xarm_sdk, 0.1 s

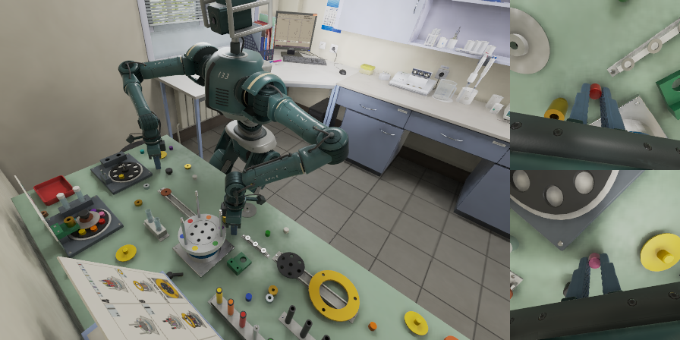R 385 -62 24, 0 0 -100, -34 -94 0, 16. L 306 409 18, 0 1 -100, 64 77 1, 17. Base. Camera 630 855 739, -51 -58 -63, -78 62 7
right.set_servo_cartesian([385.5, -61.9, 24.0, -179.9, 0.3, -19.7])
right.set_gripper_position(127)
left.set_servo_cartesian([306.4, 409.0, 17.9, 179.6, -0.2, 140.2])
left.set_gripper_position(128)
base.move(0.0, 0.0, 0.0)

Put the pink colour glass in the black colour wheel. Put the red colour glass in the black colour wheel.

right.set_servo_cartesian([391.3, -64.5, 45.0, -179.9, 0.3, -19.7])
right.set_gripper_position(81)
left.set_servo_cartesian([306.3, 409.0, 18.2, 179.6, -0.1, 140.1])
left.set_gripper_position(82)
base.move(-0.1, 0.0, 0.0)
